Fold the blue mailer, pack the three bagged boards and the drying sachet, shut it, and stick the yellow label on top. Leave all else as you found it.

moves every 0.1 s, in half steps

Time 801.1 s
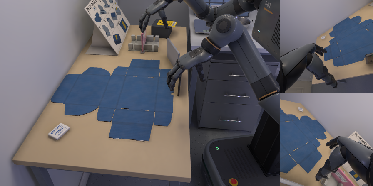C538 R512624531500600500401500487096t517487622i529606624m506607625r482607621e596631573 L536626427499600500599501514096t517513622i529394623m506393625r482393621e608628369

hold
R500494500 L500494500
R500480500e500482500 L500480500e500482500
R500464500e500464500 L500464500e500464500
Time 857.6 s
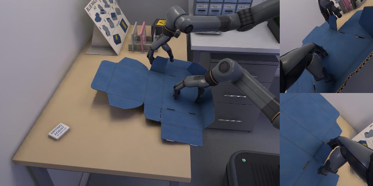C538 R521653503521598498403521512074t517502624i528593624m506591625r483592621e619617529 L546668455481598503591519464070t515496623i527411624m506408624r483409621e622636366

R496514426503498527500i500496501
R492532428502498521500
R491540447501500516500
R492538467500500510500
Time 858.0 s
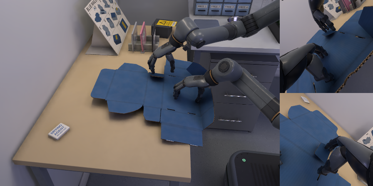C538 R520658489504600500401504511072t517502624i527589625m506591625r483592621e623623525 L546668455482598503591518464070t515495623i528410624m506408624r483409621e622636366

R495526487
Ri500501500
R497504500500500500500
Ri500501499
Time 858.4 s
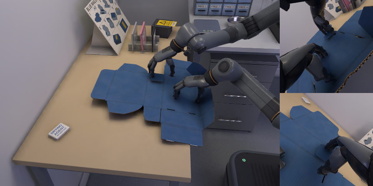C538 R520660487501600500401501511072t517502624i527589625m506591625r483592621e623624524 L546668455482598503591518464070t515495623i528410624m506408624r483409621e622636366

Ri500502499
hold
hold
R494504501i500501500
R493506500
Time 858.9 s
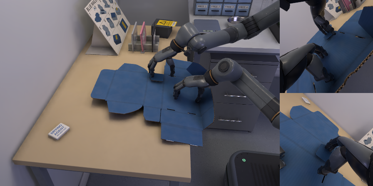C538 R520660487501600500401501511073t517502624i528591624m506591625r483592621e623624524 L546668455482598503591518464070t515495623i528410624m506408624r483409621e622636366

hold
hold
hold
R497486510t500504500i499494500m500495500r501494500 L497530493497498493500
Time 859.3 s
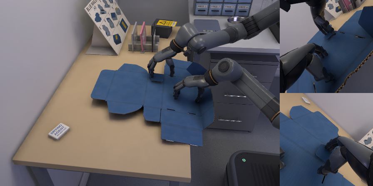C538 R520661487501600500401501511073t517502624i528591624m506591625r483592621e623624524 L546668455482598503591518464070t515495623i528410624m506408624r483409621e622636366

R499464522t500509500i499488500m500489500r501488500 L496530495498498489500
R502440536t500510500i499487500m500488500r501487500 L495530494497498483500
R506426546500498500500t500510500i499488500m500488500r501488500 L495530494496498478500
R514428549499494502500t500509500i500495500m500495500r500495500 L495530494497498480500
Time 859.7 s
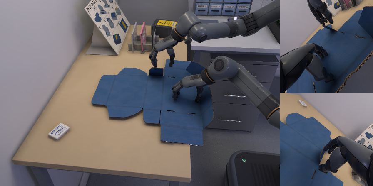C538 R521648494501600500401501511049t517512624i526577625m506579625r485577621e624622530 L545668455493600501593507464070t515495623i528410624m506408624r483409621e618635368

R520444544499490502500t500508500i500496500m500495500r500496500 L497530493496498485500
R523468536498480503500t500505499i500495499m500497499
R524492532497472508500t500500499i500498500m500498500 L502530494
R525502530496468509500t500503499i500499500m500498500e551500546 L502530494500498497500
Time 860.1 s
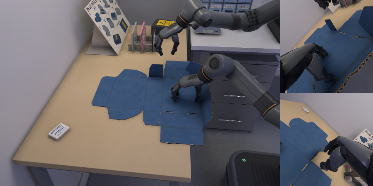C538 R526640502497600498400497497037t517519623i526572624m506574624r485574621e631621538 L545668455498600500593502464070t515496623i528410624m506408624r483409621e616634370

R526504529496466509500t500512498i500495499m500496499e549496545
R525506527496466509500t500502500i500499500m500499500
R525508527495466511500t500497501i500502501m500501500
R523506529495466511500
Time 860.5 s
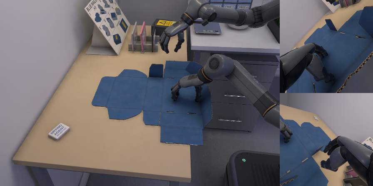C538 R532641508490599493405488471032t517523623i526571624m506572624r485574621e641620547 L545668455498600501593502464070t515496623i528410624m506408624r483409621e617634370

R523506529496466509500
R523506529496466509500
R525506527496466509500
R525506527495466511500
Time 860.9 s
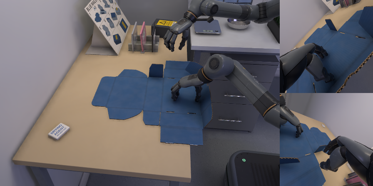C538 R538641514484598487417480448036t517520624i526573625m506573624r485574621e650617554 L545668455498600501593502464070t515496623i528410624m506408624r483409621e617634370

R526508529493466510500
R534516532489470512500
R544526531484476516500
R556536532480480518500
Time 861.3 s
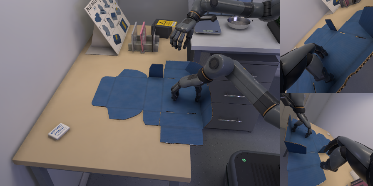C538 R546644520478594475433467434036t517520624i526573625m506573624r485574621e659617556 L545668455498600501593502464070t515496623i528410624m506409624r483409621e617634370

R560542533477482518500
R563544533476482520500
R563546533476484520500
R556548525476490520500
